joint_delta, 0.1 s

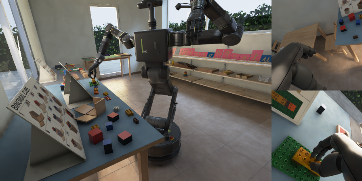R joints 50 127 -106 117 -6 -14 118, 142 -615 804, 0 0 -100, 79 -62 0, 8, tips 15 35 125, 24 58 125, 6 58 125, -10 40 66, -22 39 60. L joints 87 77 -38 123 86 -102 42, 375 342 1128, 0 0 -100, -100 0 0, 96, tips 15 12 123, 21 -106 124, 4 -106 125, -13 -107 122, -28 -104 102. Torso joints 252. Base. Camera 1168 445 1146, -82 -46 -34, -46 88 -6

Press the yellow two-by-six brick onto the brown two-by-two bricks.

R514488483492494497499501t500500500i500500500m500500500r500500500l501500499 L501498500500499498501500 B500500500
